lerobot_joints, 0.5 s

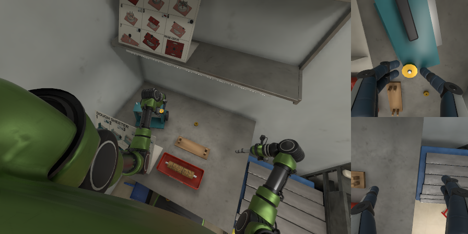R joints 12 6 97 41 -106 75, 518 -240 1029, 17 0 -98, 17 -98 3, 126, tips 0 -75 146, 12 74 147, -12 74 147. L joints 20 10 90 18 -65 152, 570 368 1021, -1 0 -100, 100 -10 -1, 42, tips 0 30 146, 12 -28 146, -12 -29 147. Torso joints 842. Base. Head 26 57. Camera 97 31 1834, 49 24 -84, 44 -90 0
{"right_j1.pos": 12.3, "right_j2.pos": 5.8, "right_j3.pos": 96.8, "right_j4.pos": 40.5, "right_j5.pos": -106.0, "right_j6.pos": 74.5, "right_grip.pos": 100, "right_thumb_x.pos": 0.0, "right_thumb_y.pos": -74.9, "right_thumb_z.pos": 145.6, "right_index_x.pos": 11.5, "right_index_y.pos": 73.6, "right_index_z.pos": 146.7, "right_middle_x.pos": -11.5, "right_middle_y.pos": 73.6, "right_middle_z.pos": 146.7, "left_j1.pos": 20.2, "left_j2.pos": 10.1, "left_j3.pos": 90.4, "left_j4.pos": 18.2, "left_j5.pos": -64.9, "left_j6.pos": 151.7, "left_grip.pos": 34, "left_thumb_x.pos": 0.0, "left_thumb_y.pos": 30.5, "left_thumb_z.pos": 145.8, "left_index_x.pos": 11.5, "left_index_y.pos": -28.4, "left_index_z.pos": 146.3, "left_middle_x.pos": -11.5, "left_middle_y.pos": -29.3, "left_middle_z.pos": 146.9, "t1.pos": 841.8, "forward.pos": 0.0, "left.pos": 0.0, "turn_left.pos": 0.0, "pan.pos": 25.8, "tilt.pos": 57.2}

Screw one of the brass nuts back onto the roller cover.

{"right_j1.pos": 12.2, "right_j2.pos": 5.8, "right_j3.pos": 96.8, "right_j4.pos": 40.5, "right_j5.pos": -106.0, "right_j6.pos": 74.5, "right_grip.pos": 100, "right_thumb_x.pos": 0.0, "right_thumb_y.pos": -74.8, "right_thumb_z.pos": 145.6, "right_index_x.pos": 11.5, "right_index_y.pos": 73.6, "right_index_z.pos": 146.8, "right_middle_x.pos": -11.5, "right_middle_y.pos": 73.6, "right_middle_z.pos": 146.8, "left_j1.pos": 18.2, "left_j2.pos": 9.1, "left_j3.pos": 91.5, "left_j4.pos": 7.7, "left_j5.pos": -61.1, "left_j6.pos": 168.2, "left_grip.pos": 33, "left_thumb_x.pos": 0.0, "left_thumb_y.pos": 30.4, "left_thumb_z.pos": 145.9, "left_index_x.pos": 11.5, "left_index_y.pos": -29.3, "left_index_z.pos": 146.2, "left_middle_x.pos": -11.5, "left_middle_y.pos": -29.4, "left_middle_z.pos": 146.9, "t1.pos": 841.8, "forward.pos": 0.1, "left.pos": 0.0, "turn_left.pos": 0.0, "pan.pos": 25.6, "tilt.pos": 57.2}
